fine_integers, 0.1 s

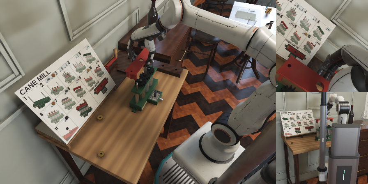R 534 105 249, 3 2 -100, 91 41 4, 50, tips 21 30 177, 34 101 178, 9 101 178, -15 61 80, -31 59 72. Camera -29 578 792, 53 -43 -73, -63 -78 0
53421,10511,24881,16966,26210,524,4991,2120,2995,17665,3354,10096,17783,851,10135,17779,-1474,6104,7955,-3102,5928,7240

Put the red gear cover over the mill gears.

51207,9356,24785,16907,26354,388,3542,2361,6024,16943,3195,8618,17421,809,8821,17374,-1469,6087,7937,-3029,5918,7243
